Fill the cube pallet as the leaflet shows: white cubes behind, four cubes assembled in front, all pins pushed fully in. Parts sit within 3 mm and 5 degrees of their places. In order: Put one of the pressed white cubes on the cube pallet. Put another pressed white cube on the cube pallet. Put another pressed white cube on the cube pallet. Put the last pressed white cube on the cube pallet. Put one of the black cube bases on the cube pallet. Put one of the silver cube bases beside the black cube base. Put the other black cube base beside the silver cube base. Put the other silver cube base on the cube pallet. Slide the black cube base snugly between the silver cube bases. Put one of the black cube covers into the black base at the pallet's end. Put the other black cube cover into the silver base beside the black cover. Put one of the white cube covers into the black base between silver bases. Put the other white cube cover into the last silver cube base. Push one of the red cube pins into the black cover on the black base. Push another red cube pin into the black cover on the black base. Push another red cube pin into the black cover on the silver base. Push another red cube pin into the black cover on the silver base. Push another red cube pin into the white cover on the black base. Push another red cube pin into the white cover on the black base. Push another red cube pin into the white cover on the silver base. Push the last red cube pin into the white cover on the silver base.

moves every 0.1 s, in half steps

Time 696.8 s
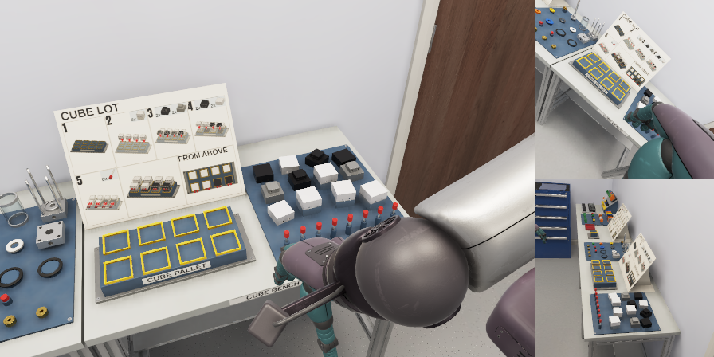C541 R509616324500600500458500591096t515488623i521606624m504606625r487607622l472604602e597520322

R502498501
B501503499
B505512496
B510523493
B515534490
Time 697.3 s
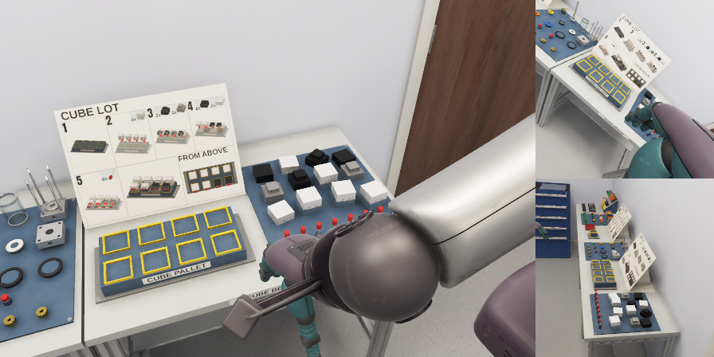C541 R502616325500600500459500591096t515488623i521606624m504606625r487607622l472604602e591520322

R496502502 B519543487
B523550484
B525554482
B525556482
B525555483
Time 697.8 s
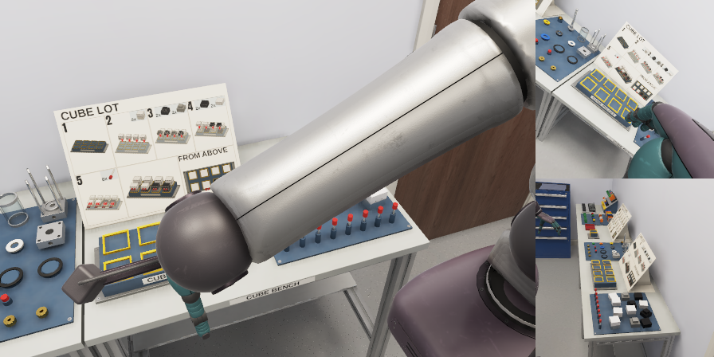C541 R470616333500600500465500594096t515488623i521606624m504606625r487607622l472604602e561520324

B523552484
B521547485
B518540487
B513530490
B508519494
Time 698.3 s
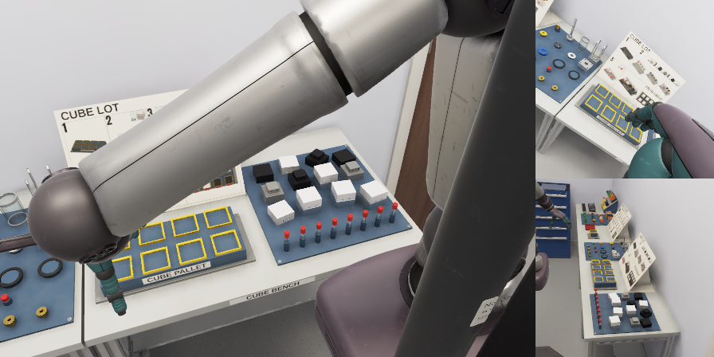C541 R446616341500600500469500595096t515488623i521606624m504606625r487607622l472604602e535520328

B503508497
hold
hold
hold
hold
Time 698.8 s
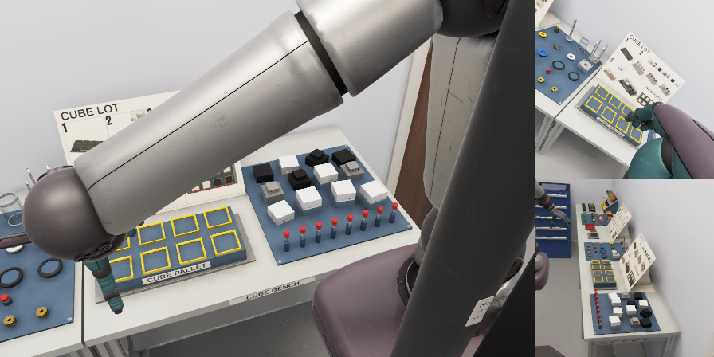C541 R446616341500600500470500595096t515488623i521606624m504606625r487607622l472604602e533520328

hold
hold
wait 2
Ri501500500r500494501l500499500
Ri502500500m501500500r500467498l502482507
Rm502500500r502439474l505451500
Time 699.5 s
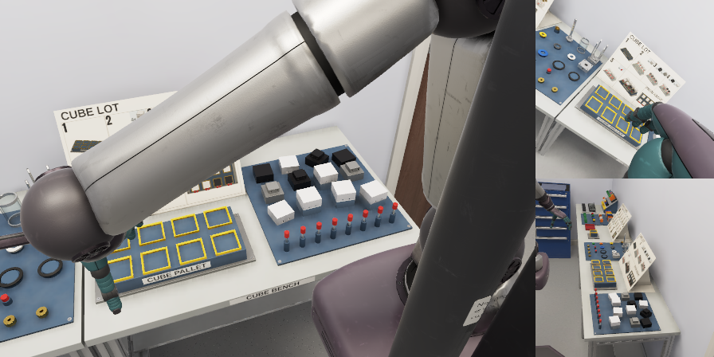C541 R446616341500600500470500595096t515488623i522605624m504606625r487594623l472599605e533520328

Ri502500500m502500500r502446453l507438474
Rr504472453l505458452
Rl503486463
Rr500499492l500502483
Rr500500498l500501496
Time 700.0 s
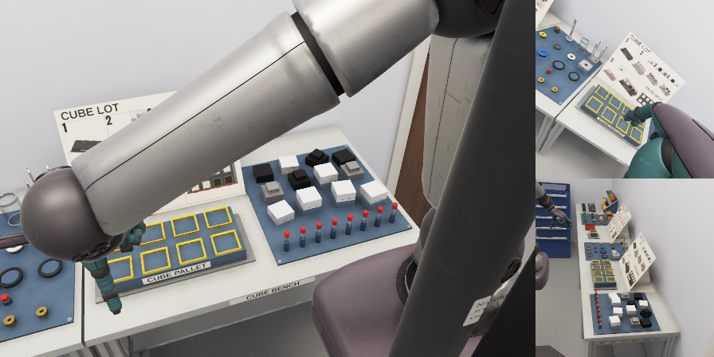C541 R446616341500600500470500595096t515488623i524605624m506606625r490540570l478539563e533520328

R508498509500498500500t500501500m500499500r500501496l501500497
R525494528500494500500
R548490553500490500500t500503501i500497501m500499500l500500498
R571486581500486500500t500501501i500499501m500498500
R586482598500482500500t500502501i500498501m500497500
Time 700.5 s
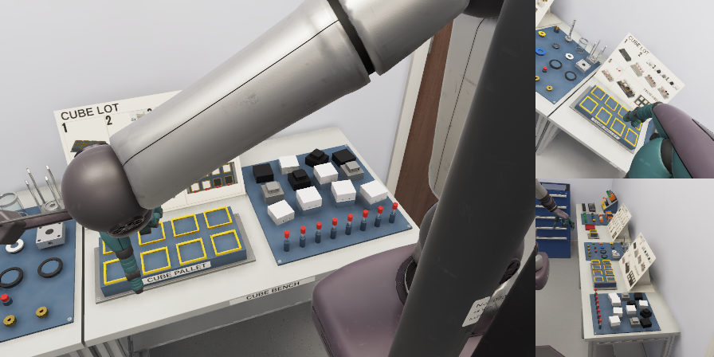C541 R453615350500600500465500593096t515490624i524604625m506605625r490540566l478539560e541517332

R595480608500480500500
R598480610500478500500t500504501m500499500
R598482610500478500500t500510502i499496501m500496500r500500498l501500499
R598482610500478500500t500502500i500498500m500499500r500499500l501500500
R597482612502480501500t500509502i500497501m500495501r500500499l500500499
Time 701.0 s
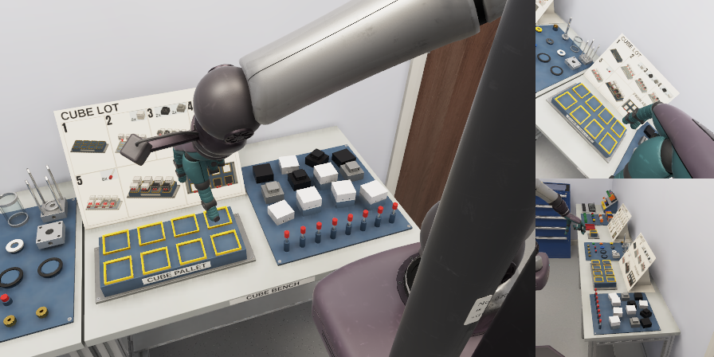C541 R474610375500600500449501586089t515497625i523600626m506601625r490540565l479539559e567515340

R597480612502480501500t500498499i500500499m500497500r500500501l500500501e599514509
R598480610500480500500t500502501i500498500m500497500r500501500e592518509
R596480609500478500500t500508501i500494501m500494500r500501498l500501498e579520507
R596482609501478498500t500499499i500503499m500499500r500500501l501500500e552514486
R595482608503478499500i500506498m500499500r500499501l500500501e524508475
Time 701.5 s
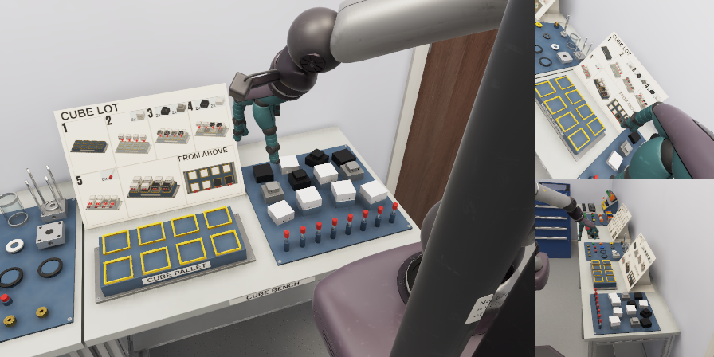C541 R496606400500600499436501577075t515503626i523592628m506594626r490541565l479539558e586519341

R595480608503478499500t500495498e505502480
R595480611502478501500t500500499i501499498m500498500e500500500
R596480613502478501500t500501500i501503499e498500520
R597480612503478499500t500510501i500502499m500494499r500501498l501500498e495500536
R596480609503478499500t500503500i500501499m500498500r500501500l501500500e492500546
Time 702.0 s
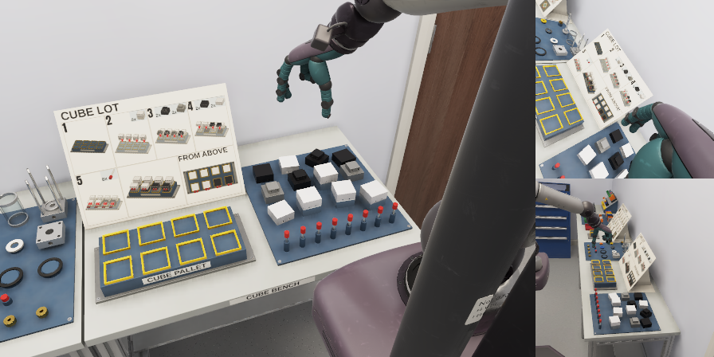C541 R517602425499600499424500565078t515501625i524597626m506592625r490540566l478539559e587519342

R592482604501480498500t500502499i500493499m500498500e485498554
R586484596501482498500t500500499i500501499m500497500r500500501e479500557
R577486586501482498500t500499500i500503500m500499500e472500556
R570486575503486499500t500502500i500500499m500499500e466500550
R548490549503490499500t500510500i500493500m500496500r500500498l500500499e474498533
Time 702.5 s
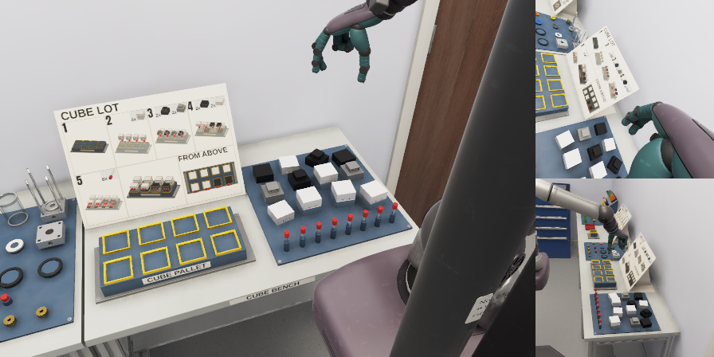C541 R534599445500600499416500554074t515503625i524596626m506589625r490540566l479539560e583519354

Rt500501500i500496500m500499500r500499500l500499500e485498514
R510498503t500502500i500498500m500498500l500499500
Rt500496500i500498500m500502500r500500501l500500501
Rl500501500
R501500498
hold
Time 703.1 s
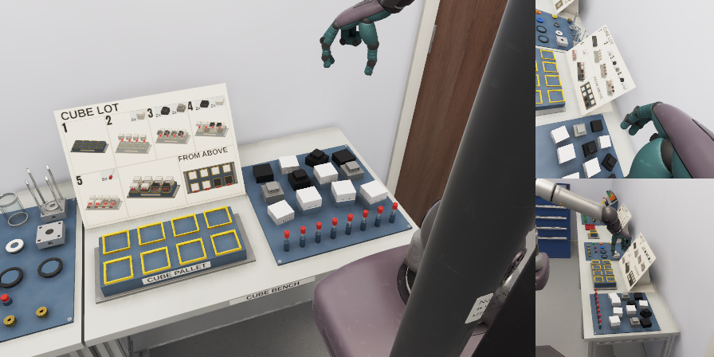C541 R538598450500600500414500551068t515505625i524589626m506589625r490540566l479539560e581519356

hold
hold
R502498497
R503498495
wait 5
R501494498
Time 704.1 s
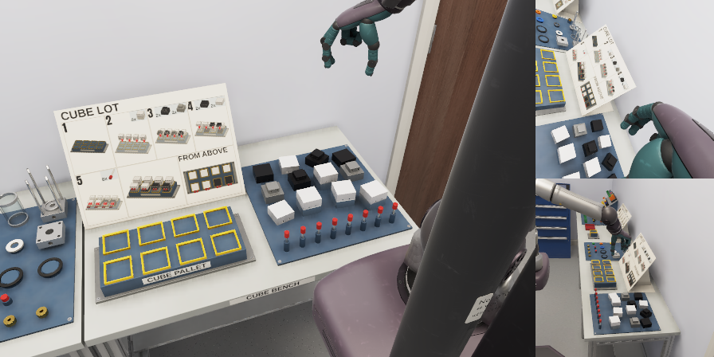C541 R539598449500600500414500551068t515505625i524589626m506589625r490540566l479539560e581519356

R503490499502500501500
R503484499504500500500
R504478500505500499500
R505474499507500500500e497496485
R507468500507500500500e499498481
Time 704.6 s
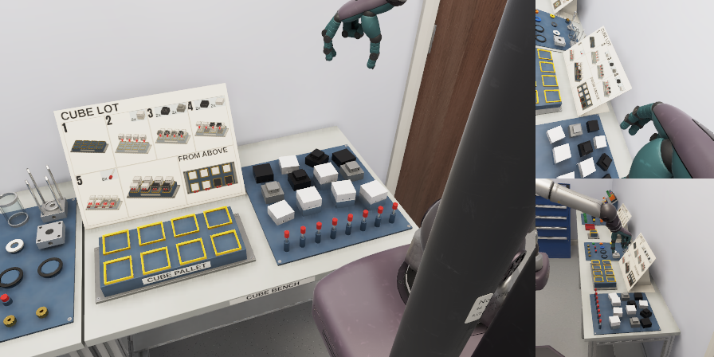C541 R539594450500600504414498551068t515505625i524589626m506589625r490540566l479539560e580518354

R509464501508500498500e499496478
R509460501511500497500e495496476
R507456500511500497500e492494474
R506454497511500497500e488494472
R506452497512500495500e486494473
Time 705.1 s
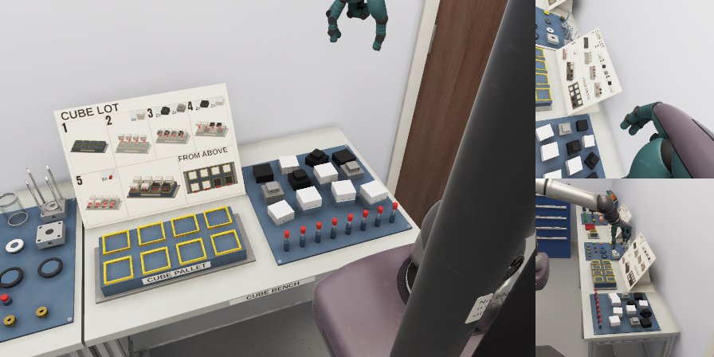C541 R541584450503599512414496551068t515505625i524589626m506589625r490540566l479539560e578517348

R506452497513500494500e484494472
R505450499511500493500e481494473
R504452498512500491500e476494474
R502454497512498491500e473496475
R500456496510498490500e469496478
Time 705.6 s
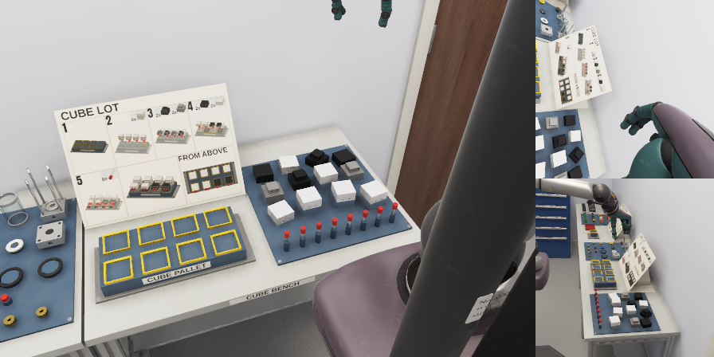C541 R542573451509597522413497550068t515505625i524589626m506589625r490540566l479539560e573516342

R498458496509498489500e465496480
R494464499508498486500e462496485
R493470500508498486500e460496489
R490478501506498485500e457496494
R491484504504498486500e456498500
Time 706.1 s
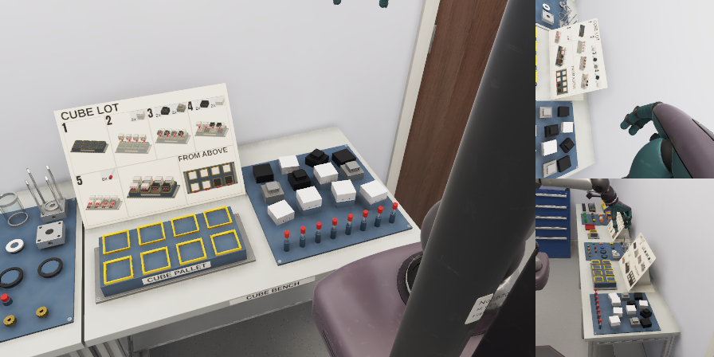C541 R541566451519594528413503549068t515505625i524589626m506589625r490540566l479539560e565515338

R489492507502498485500e457500507
R490500510499496486500e457500514
R490506513496496486500e458500520
R493514517495498488500e463502527
R493522519493498489500e468504532
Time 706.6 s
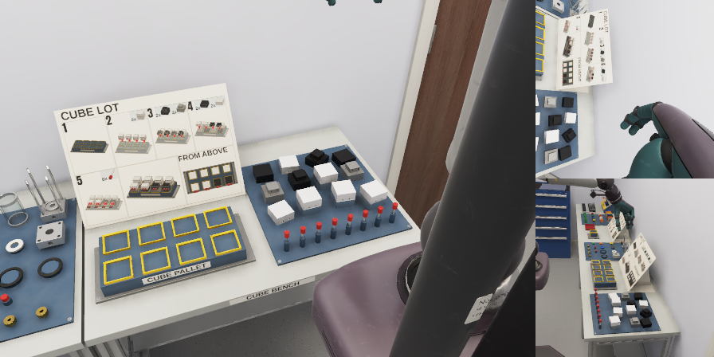C541 R539566454528592527412512547068t515505625i524589626m506589625r490540566l479539560e555515342

R497528521492496491500e472504537
R500534523491496492500e478506543
R502538524490496494500e483506546
R507542525489498496500e490508550
R509544524488498497500e496508551
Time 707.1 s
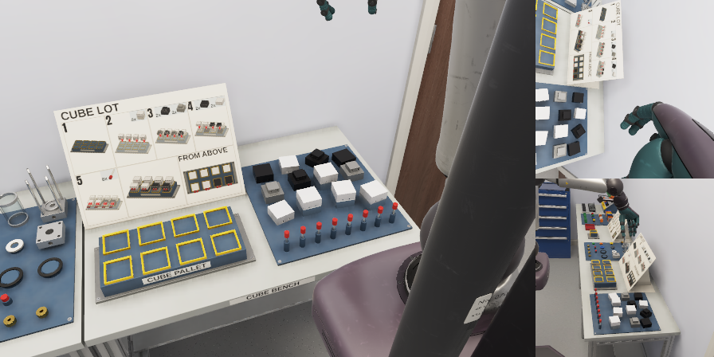C541 R538575460533592520412522543068t515505625i524589626m506589625r490540566l479539560e550516352

R514544524487498499500e504510553
R516544523486498504500e511510553
R519544523487498506500e518510552
R521542519487498506500e524512551
R522538517488498509500e529512547
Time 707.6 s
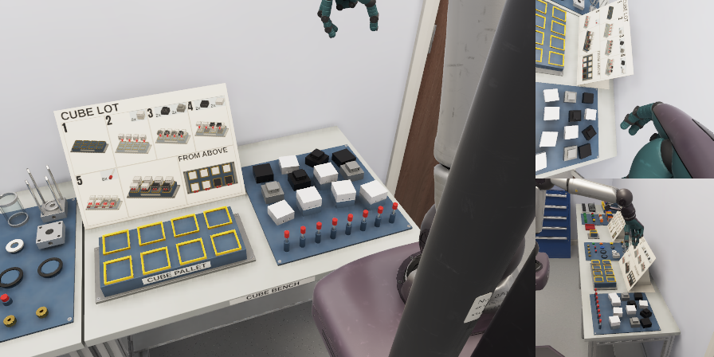C541 R542586465530595510411524539068t515505625i524589626m506589625r490540566l479539560e553519364

R525534517490498510500e534514545
R528532516490500513500e538512543
R528528516490500513500e540514539
R527522513492500514500e543514534
R528518512494500515500e544514528
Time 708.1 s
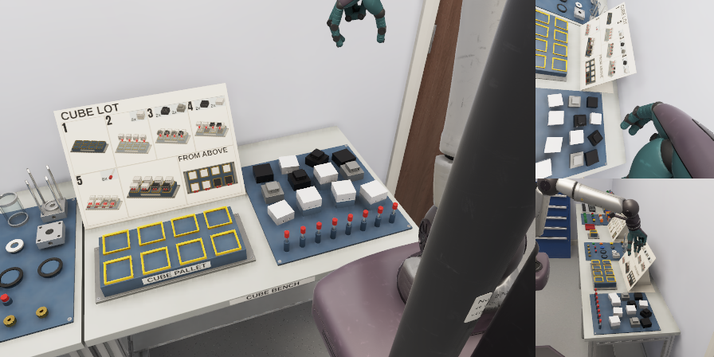C541 R547593469521598503409518537068t515505625i524589626m506589625r490540566l479539560e561522373

R529514510495500516500e546512524
R527510509495502516500e544512521
R527508506496502514500e543512518
R527502506497502512500e541512512
R525500505499500513500e540512511
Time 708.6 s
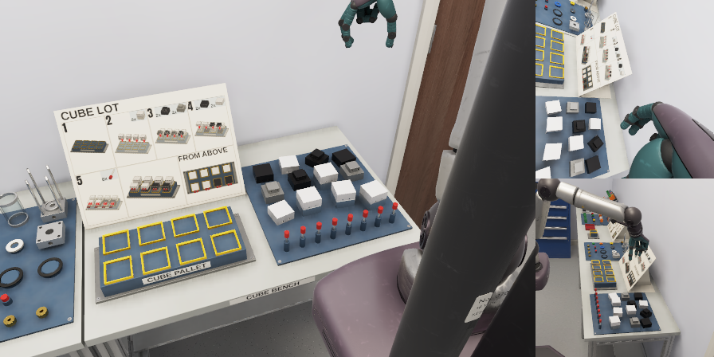C541 R553595471510600500408509537068t515505625i524589626m506589625r490540566l479539560e571524377

R523498504500500512500e536510509
R521498503500502512500e533510507
R520498502499502509500e528508504
R516496500500502507500e524508502
R513496501501500505500e520506502
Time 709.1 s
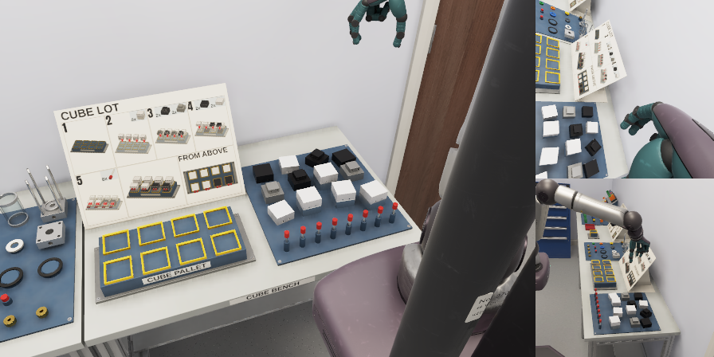C541 R556594472502600500407502538068t515505625i524589626m506589625r490540566l479539560e578526378

R510496499501500505500e515504502
Re511502502
R504498498
hold
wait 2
R499500497
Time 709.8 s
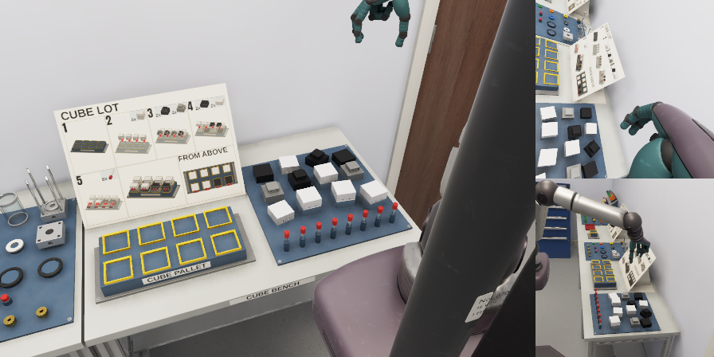C541 R558594472500600500407500538068t515505625i524589626m506589625r490540566l479539560e581527378

R499508497e499512502
R501520498e499524502
R501534498e499538502
R501546498e501546503
R499556497e501550503
